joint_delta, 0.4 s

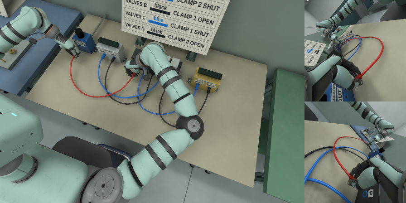R joints 95 60 -61 89 140 -83 -17, 570 -107 60, 0 0 -100, 2 100 0, 7, tips 13 29 104, 20 49 106, 5 49 105. L joints 87 69 -53 83 150 -96 -28, 576 217 60, 0 -1 -100, 2 100 -1, 8, tips 11 -28 104, 20 -48 105, 6 -48 105. Torso joints 127. Base. Camera 237 -321 687, 35 12 -93, 33 -94 0

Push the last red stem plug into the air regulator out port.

R489477498483482513487493t501517494i498490497m500492497 L487489500483487504482492t501482493i499505498m499510496 B500500500
